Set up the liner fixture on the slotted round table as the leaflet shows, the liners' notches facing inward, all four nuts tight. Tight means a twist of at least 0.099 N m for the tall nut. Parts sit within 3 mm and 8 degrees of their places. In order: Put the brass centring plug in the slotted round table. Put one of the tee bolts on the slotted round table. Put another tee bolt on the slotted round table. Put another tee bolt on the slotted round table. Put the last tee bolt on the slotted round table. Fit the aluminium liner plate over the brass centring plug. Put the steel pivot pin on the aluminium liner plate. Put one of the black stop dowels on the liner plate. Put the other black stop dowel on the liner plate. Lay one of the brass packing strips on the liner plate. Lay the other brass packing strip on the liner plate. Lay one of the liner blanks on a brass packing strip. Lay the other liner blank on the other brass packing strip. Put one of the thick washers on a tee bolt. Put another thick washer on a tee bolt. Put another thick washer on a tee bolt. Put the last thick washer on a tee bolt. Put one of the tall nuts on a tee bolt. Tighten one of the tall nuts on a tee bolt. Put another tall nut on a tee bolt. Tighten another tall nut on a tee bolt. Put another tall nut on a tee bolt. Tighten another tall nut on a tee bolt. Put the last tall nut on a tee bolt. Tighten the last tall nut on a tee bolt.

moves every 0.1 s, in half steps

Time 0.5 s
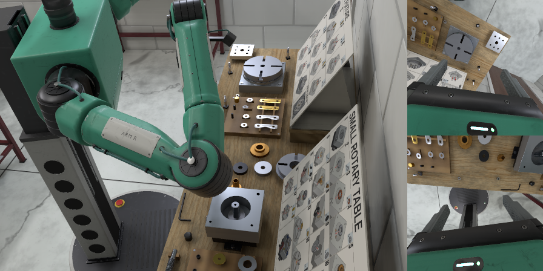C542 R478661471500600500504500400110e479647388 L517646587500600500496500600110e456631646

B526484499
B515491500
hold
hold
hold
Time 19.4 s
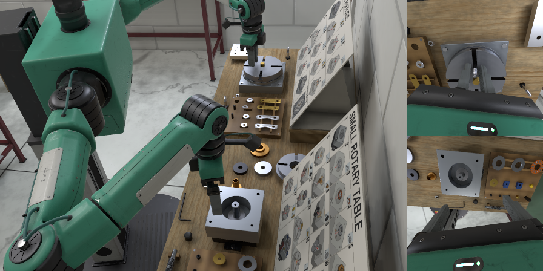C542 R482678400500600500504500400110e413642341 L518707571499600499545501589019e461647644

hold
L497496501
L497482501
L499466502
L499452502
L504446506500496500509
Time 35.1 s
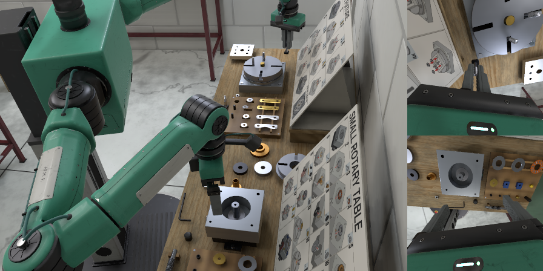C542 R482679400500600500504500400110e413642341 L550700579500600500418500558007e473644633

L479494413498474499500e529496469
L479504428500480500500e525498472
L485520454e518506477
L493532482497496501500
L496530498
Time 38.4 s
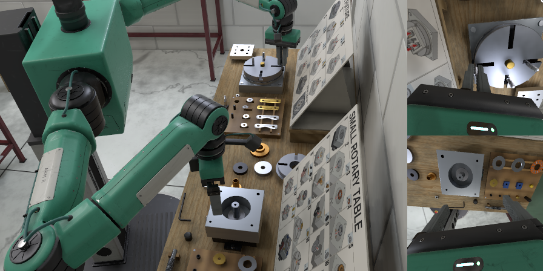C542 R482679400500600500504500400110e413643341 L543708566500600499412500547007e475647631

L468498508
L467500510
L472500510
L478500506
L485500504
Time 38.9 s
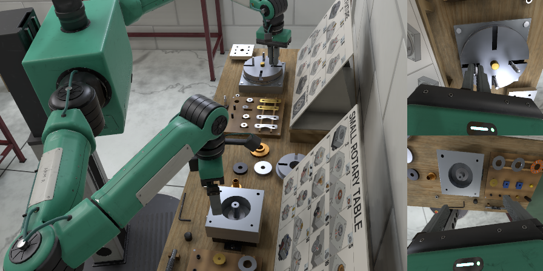C542 R482678400500600500504500400110e413643341 L536708568500600499412501547007e471647635

L490500502
L492498503
hold
hold
hold
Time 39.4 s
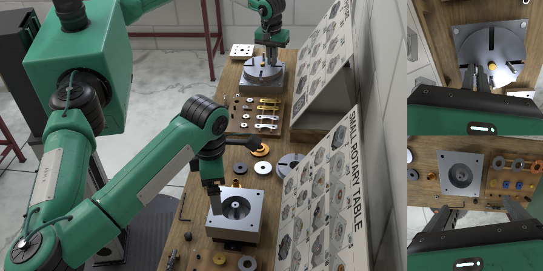C542 R482679400500600500504500400110e413643341 L535708568500600499412501547007e470647636

L495498502502500501514
L495498502502500501512
hold
hold
L500492500
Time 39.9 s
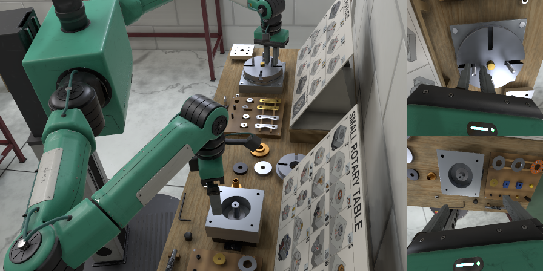C542 R482678400500600500504500400110e413643341 L534707568500600500412500547019e470647636

L500476500
L497458501
L494446499
L482450490500500500509
L465468476
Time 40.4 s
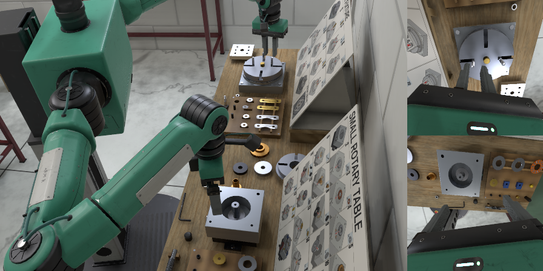C542 R482678400500600500504500400110e413643341 L532697566500600500412500547028e470643636

L445488461
L431500447e504492495
L422510438
L417518439
L418522443500500500500
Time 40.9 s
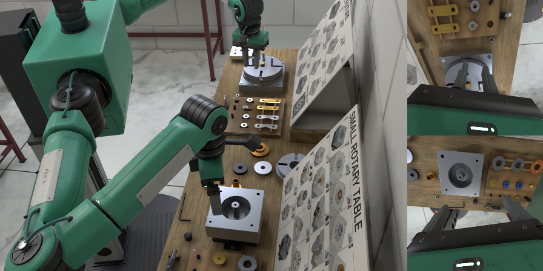C542 R482678400500600500504500400110e414643341 L513699551500600500412500547028e471642635

L420526448
L421526451
L422522449
L430522455
L443524465
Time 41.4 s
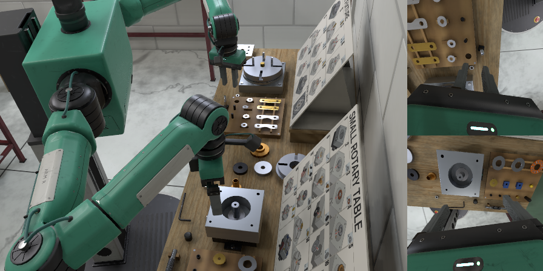C542 R482679400500600500504500400110e414643341 L494706537501600501412500547028e476646629

L461524479
L475522487
L489516495
L494506499
hold
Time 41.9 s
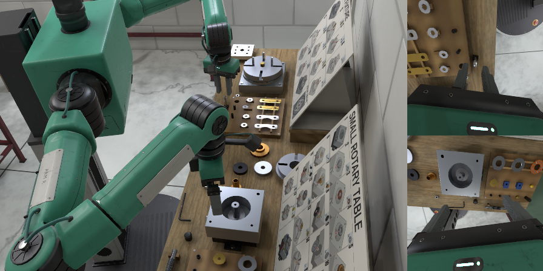C542 R482679400500600500504500400110e414643341 L490710535500600500412500547028e478649626

hold
hold
hold
L499500502
L501500503
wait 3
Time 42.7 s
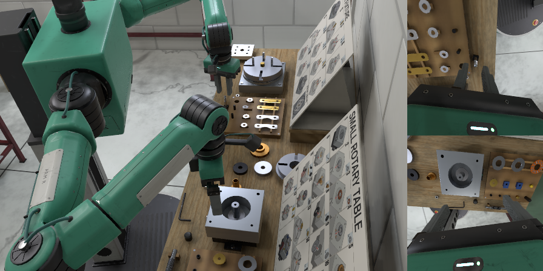C542 R482679400500600500504500400110e414643341 L490710535500600500412500547028e478649627

L498514504
L499528506
L498538506e499514497
L497540503
L497534501
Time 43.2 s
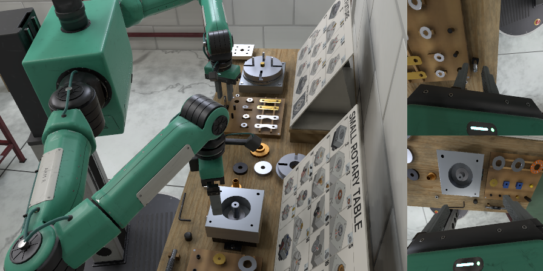C542 R482678400500600500504500400110e413643341 L490718535500600500412500547028e478652627

L497522501
hold
hold
L499498502500500500472
hold
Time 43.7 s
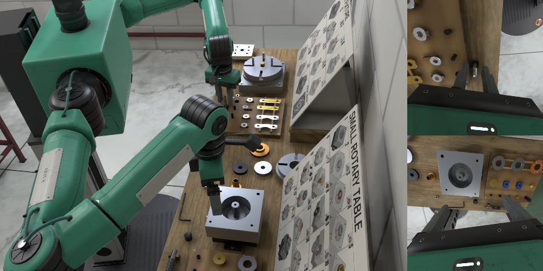C542 R482679400500600500504500400110e413643341 L490721535500600500412500547023e478654626

hold
L497500501
hold
hold
L497482501
L500464504
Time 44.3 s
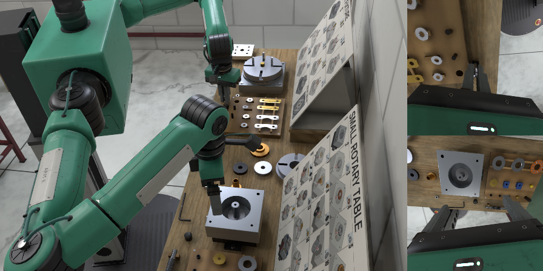C542 R482679400500600500504500400110e413643341 L490718535500600500412500547007e478653626

L513450510500496500500
L528446516500492500500
L553446525500484500500
L574448531500480500500
L586452537500478500500
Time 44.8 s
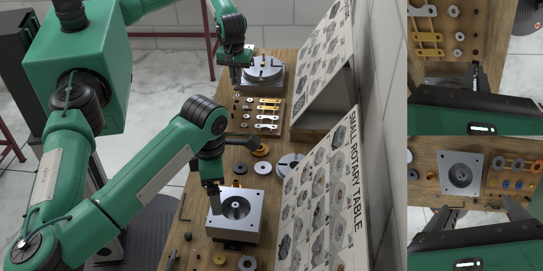C542 R482679400500600500504500400110e413643341 L501706540500600500407500538007e476646629

L586456539501476498500
L577472537501480498500e498484504
L566488533501484498500e501488498
L544510523500490500500
L522528514
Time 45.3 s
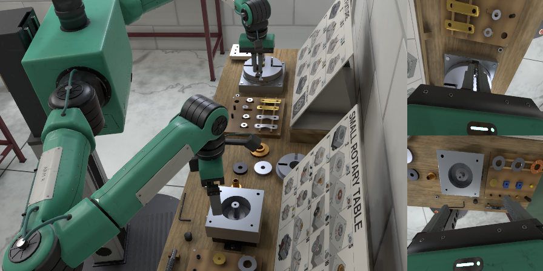C542 R482679400500600500504500400110e413642341 L520701549499600501402499522007e475643630

L507530505
L502524501
L500512500
hold
hold
hold
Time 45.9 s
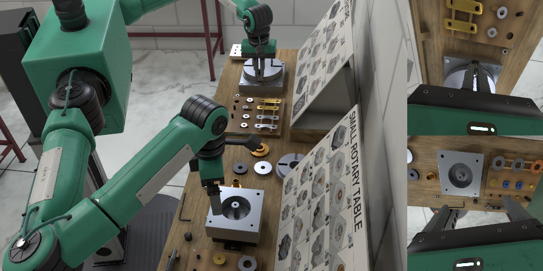C542 R482679400500600500504500400110e413642341 L522706549500600501402499522007e476646630

L499500506
L501500509
L501500509
L500500504
L499502502
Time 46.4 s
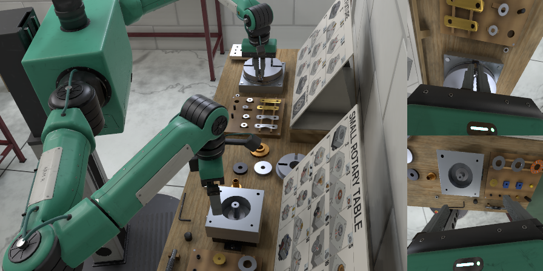C542 R482679400500600500504500400110e413642341 L522707550499600500402499522007e475646631

L499502502
L499502502
L498502504
hold
L498502504501498498500
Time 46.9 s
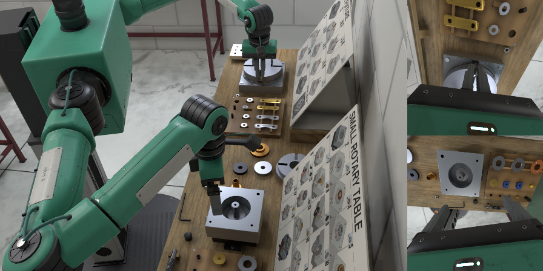C542 R482679400500600500504500400110e413642341 L522708551500600501402500522007e475646631

hold
L497502501
L498504504
hold
L500502504
L499500506
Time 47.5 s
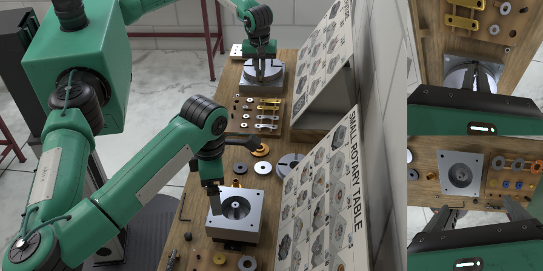C542 R482679400500600500504500400110e413642341 L522708551500600501402500521007e475646631

hold
hold
hold
hold
L502500510500502500500
L506500518499502502500
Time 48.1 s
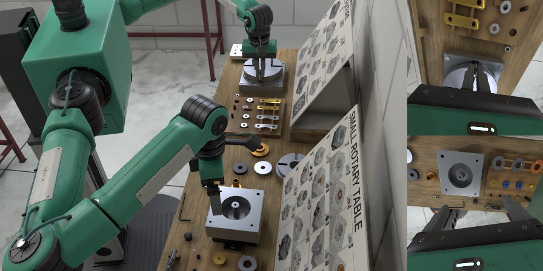C542 R482679400500600500504500400110e413642341 L522708551500600501402500522007e475646631

L508500527
L507500534
L507500534
L505502528
L504502521
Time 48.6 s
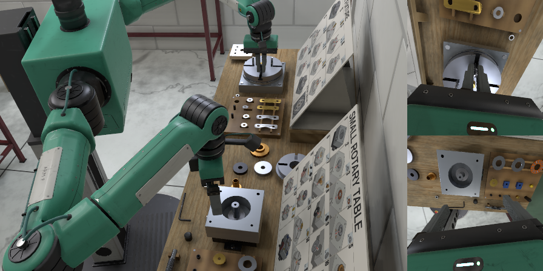C542 R482678400500600500504500400110e413642341 L524708559499600500402499522007e471646635

L502502516
L502502512
hold
L500502504
hold
L498502504
hold
L499498502
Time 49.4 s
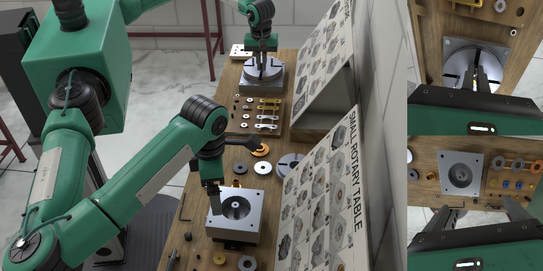C542 R482679400500600500504500400110e413642341 L525708561499600500403499522007e470647636

hold
hold
hold
L497498501
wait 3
L497498501500500500515
L497498501500500500512
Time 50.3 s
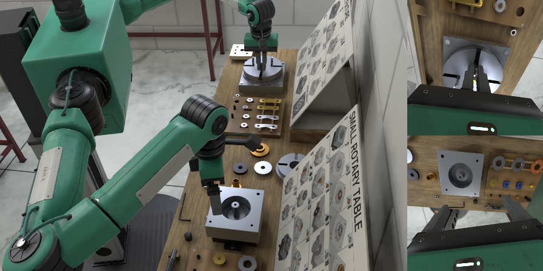C542 R482678400500600500504500400110e413642341 L525707561499600500402499522007e470646636

hold
hold
hold
L499490502
L498474504
L498456506
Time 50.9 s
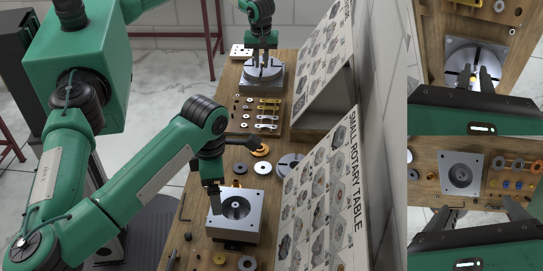C542 R482679400500600500504500400110e413642341 L525704561499600500402499522019e470645636

L497446507500500500540
L493450527500500500540
L485466555500500500540
L479486580500500500540
L477498599500500500540
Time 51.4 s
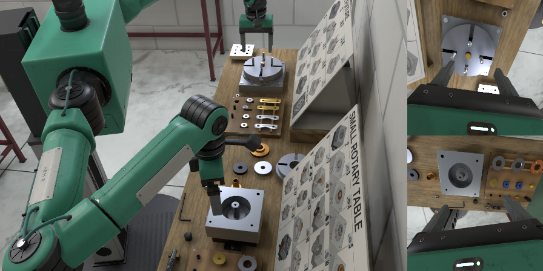C542 R482679400500600500504500400110e413642341 L521695574499600500402499522093e462642643

L477506603500500500528
L479512600e429502548
L477520595e431504544
L475528594501500498500e429508539
L473538593e430508536
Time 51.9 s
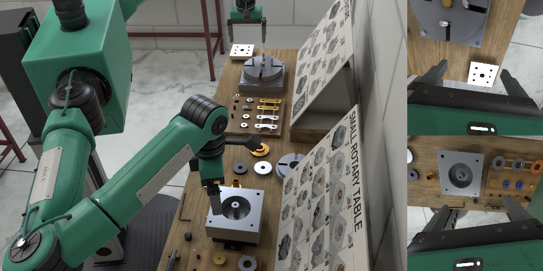C542 R482679400500600500504500400110e413642341 L515701600500600500403500522110e442643656

L477544588
L483544575500500500500
L486542557
L489534537
L495526517
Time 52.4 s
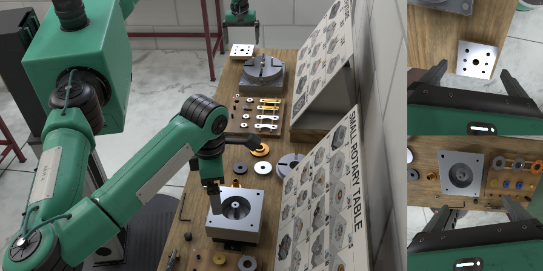C542 R482678401500600500504500400110e413642341 L511711616500600500403500523110e430646661

L498514506
hold
hold
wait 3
L497498497
hold
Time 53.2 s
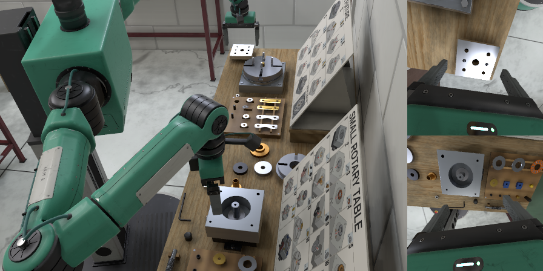C542 R482678401500600500504500400110e413642341 L511713616500600500403500522110e430646661

hold
L497502501
L498514499
L498526499
L498534499
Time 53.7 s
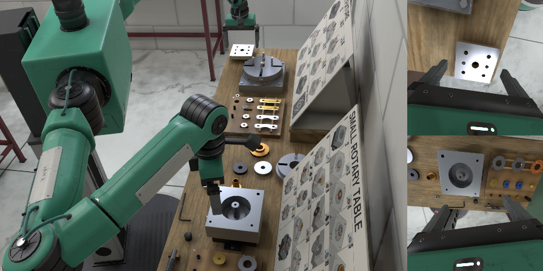C542 R482678401500600500504500400110e413642341 L511716616500600500403500522110e430647661

L498534499
L498526499
L498516499
L498506499
hold
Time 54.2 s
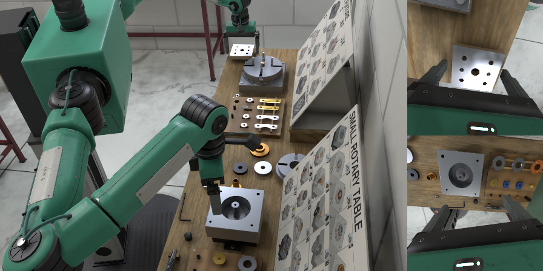C542 R482678401500600500504500400110e413642341 L511722616500600500403500522110e431649660

hold
L498498499500500500460
L498498499500500500460
L498498499500500500460
L497498501500500500490
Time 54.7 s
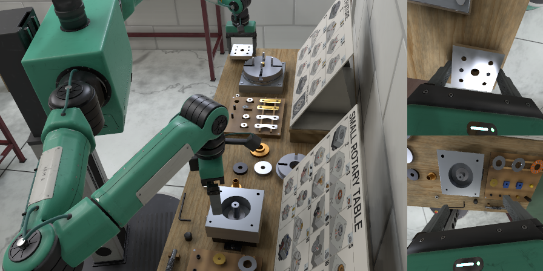C542 R482678401500600500504500400110e413642341 L511722616500600500403500522088e431649660

L497498501501500498490
L498498499501500498490
hold
hold
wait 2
L498486499
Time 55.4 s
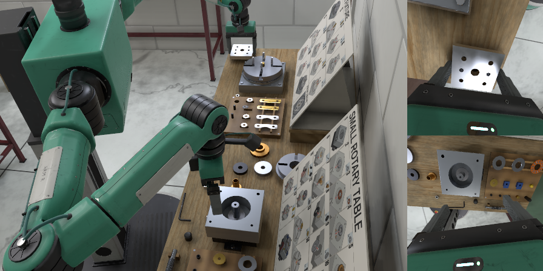C542 R482678401500600500504500400110e413642341 L511722616500600501403500522088e431649660

L501470494498498499500
L505452478500490500500
L508440462500480500500
L513438449500472500500
L517442444500468500500e545484482
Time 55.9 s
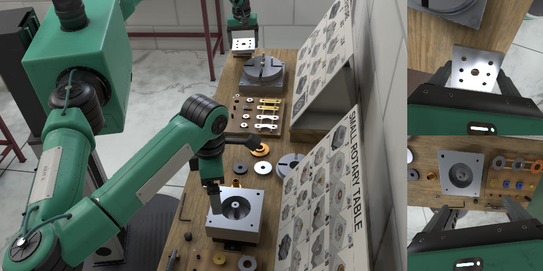C542 R482678401500600500504500400110e413642341 L513711609500600500400500509088e435647659

L518446442500466500500e548484479
L517446440500466500500e549486477
L517452435500466500500e552488474
L519458430500466500500e557488468
L520466428500466500500e559490464
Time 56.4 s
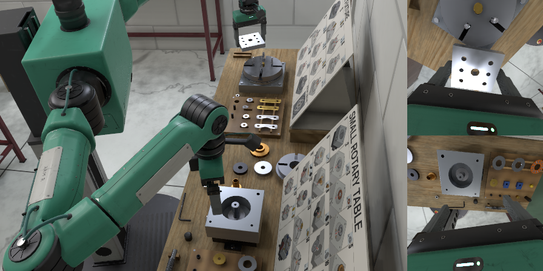C542 R482678401500600500504500400110e413642341 L518700594500600501402500481088e448643653

L518472427500468500500e557492463
L519482425498468499500e556496461
L521488426499468497500e555494458
L519500436501474498500
L516510448500482500500
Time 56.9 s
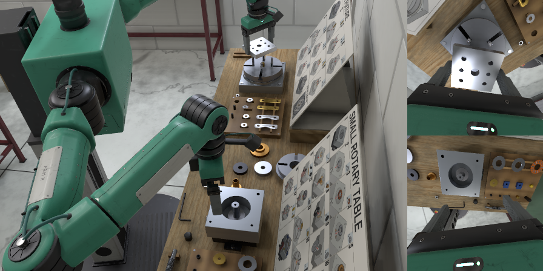C542 R482679400500600500504500400110e413642341 L525695573500600501413501451088e463641642

L508518471
L499518491
hold
L497500503
hold
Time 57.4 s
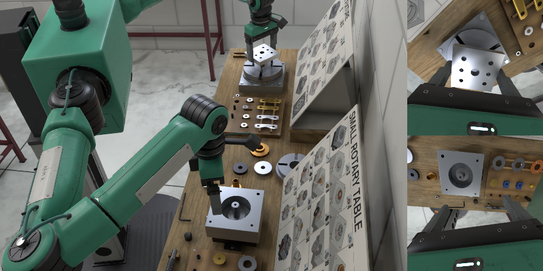C542 R482678400500600500504500400110e413642341 L526699569500600500415500447088e466643640

hold
L497498501500498500500
L499500502
L499504502
L497504501
L497504501
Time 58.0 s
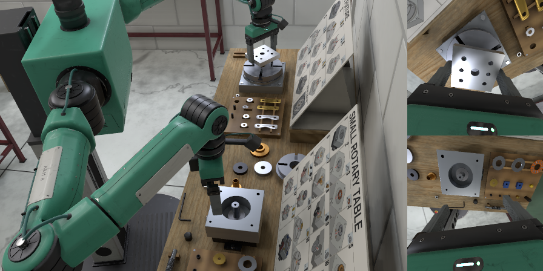C542 R482679400500600500504500400110e413642341 L526700569500600500415500447088e466644640

L498506499
L498508499
L498508499
L497508501
L496508500
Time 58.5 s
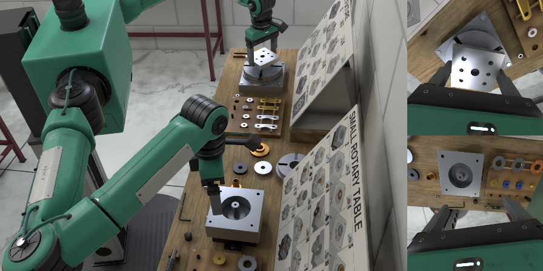C542 R482679400500600500504500400110e413642341 L526703569500600500415500447088e466645640

L496506500
L497506501
L497506501
L497508501
L496508500
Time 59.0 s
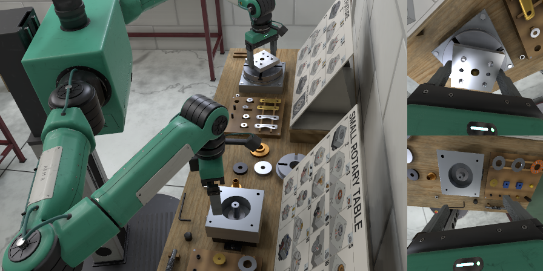C542 R482679400500600500504500400110e413642341 L526706569500600500415500447088e466646640

L497508501
L497510501
L496514498
L498508499
L496502498
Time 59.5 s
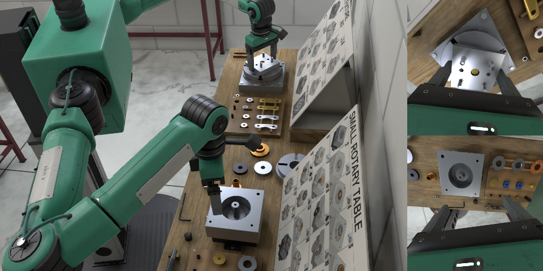C542 R482679400500600500504500400110e413642341 L526709569500600500415500447088e466648640

hold
hold
L497496501
hold
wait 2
R506498516501502498460 L498496499500500500514
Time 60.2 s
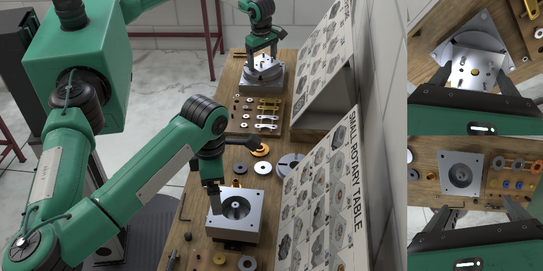C542 R482679400500600500504500400110e413642341 L526709569500600500415500447088e466648640

R516498533502504496460
R526498550499510493460 L499484502
R534498562498516488460 L498468504
R537500566500520485460 L498448504
R534502562498522484500 L496436509
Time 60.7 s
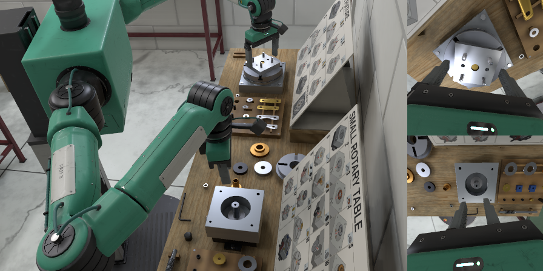C542 R489678412506600500494500400034e428642343 L526704569500600500415500447102e466645640

R532502557498522484500 L484440532
R532502557498522484500 L472452560
R534500558496522483500 L460466583
R537500557496522483500e580498532 L453476595
R539504556496522485500 L452480597
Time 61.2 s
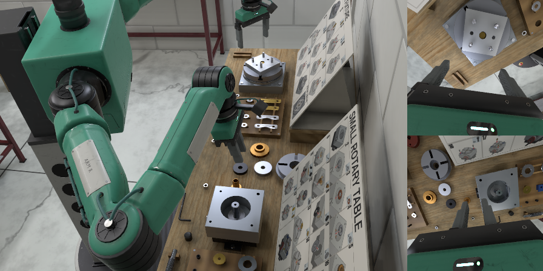C542 R499680429522597494472500404027e447643350 L518691585500600500415500447102e452641650

R541504552494522484500 L454480593500500500500
R547508548494522484500 L455482594
R551512544494522484500 L455486596
R551516539493522486500 L455484596
R549518532493522486500 L457482595
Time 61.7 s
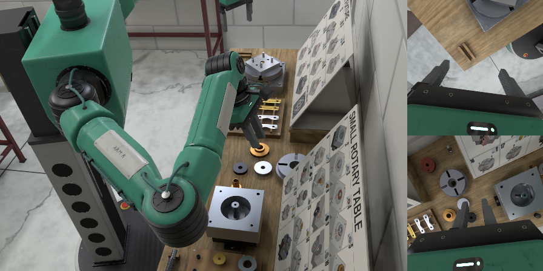C542 R512683442532593482452500412027e468645363 L506687610500600500415500447102e428642661

R553520529491522485500e558498549 L457482595500500500500
R554520525491522485500e555480550 L456482592
R556520522491522485500e549478549 L454480591
R556524517490522487500e546476550 L453480589e462500508
R557528514489520489500e544486554 L456480588e439502506
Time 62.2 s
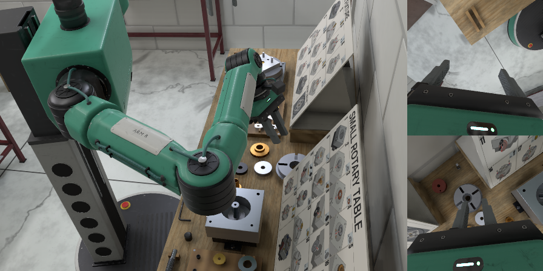C542 R527689449538587467435500424027e482641377 L494682635500600500415500447102e407642665

R561532511489520489500e541486552 L459480585e442502503
R568540503493514491500e532488546 L466480575e456502501
R579544493496508494500 L474484561
R580550476 L482488542
R572554463 L489490526
